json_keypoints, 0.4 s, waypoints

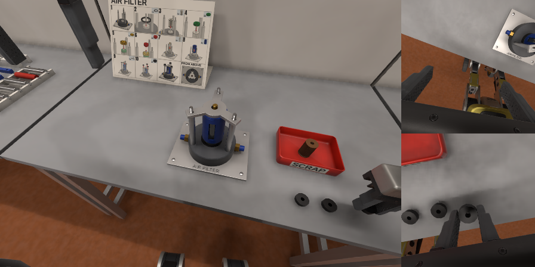R 259 -339 51, 0 0 -100, -14 -99 0, 29. L 331 229 314, 0 0 -100, 0 -100 0, 110. Base. Head 5 50. Camera 117 7 424, 64 6 -77, 9 -100 0
{"right": {"points": [259.4, -339.4, 170.7, 262.7, -315.1, 50.7, 255.8, -363.2, 50.6]}, "left": {"points": [331.4, 229.5, 433.6, 331.4, 164.4, 313.7, 331.4, 294.4, 313.6]}, "base": [0.0, 0.0, 0.000], "head": [0.086, 0.873]}

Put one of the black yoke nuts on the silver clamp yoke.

{"right": {"points": [269.6, -323.0, 281.7, 271.9, -305.5, 161.7, 266.9, -340.2, 161.7]}, "left": {"points": [331.4, 229.6, 433.9, 331.4, 164.5, 313.9, 331.4, 294.5, 313.8]}, "head": [0.086, 0.871]}
